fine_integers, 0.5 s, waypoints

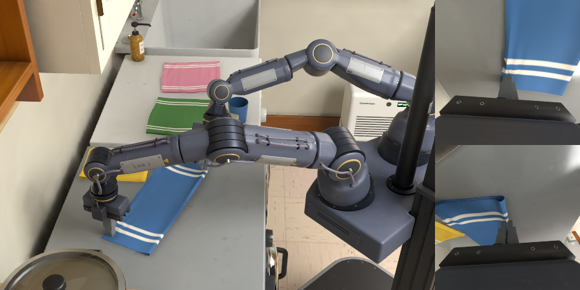R 401 372 39, -22 45 -87, -90 -44 0, 2. L 381 718 14, 0 1 -100, -90 -43 0, 0. Camera -645 1219 1117, 61 -52 -60, -66 -75 -1
40147,37175,3854,-23741,14797,6350,200,38059,71820,1443,-26503,16740,40,0

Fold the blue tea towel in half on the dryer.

41543,35651,3799,-24846,15764,3957,3008,38010,71814,1223,-26522,16751,49,0
